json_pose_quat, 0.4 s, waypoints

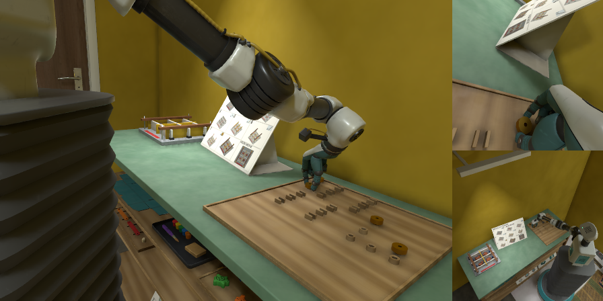R 449 -577 804, -1 1 -100, 92 38 0, 14, tips 15 26 124, 15 66 126, 6 44 74, -10 40 66, -21 39 60. Base. Camera -410 -446 1126, 95 14 -27, 16 -99 5
{"arm": {"position": [0.449, -0.577, 0.804], "rotation": [0.004, -0.555, -0.832, 0.000], "gripper": 0.014, "thumb": [0.015, 0.026, 0.124], "index": [0.015, 0.066, 0.126], "middle": [0.006, 0.044, 0.074], "ring": [-0.010, 0.040, 0.066], "little": [-0.021, 0.039, 0.060]}, "base": [0.000, 0.000, 0.000]}

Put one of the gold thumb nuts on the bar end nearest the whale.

{"arm": {"gripper": 0.000, "thumb": [0.017, 0.045, 0.118], "index": [0.019, 0.046, 0.118], "middle": [0.006, 0.044, 0.071], "ring": [-0.010, 0.040, 0.063], "little": [-0.020, 0.039, 0.057]}}
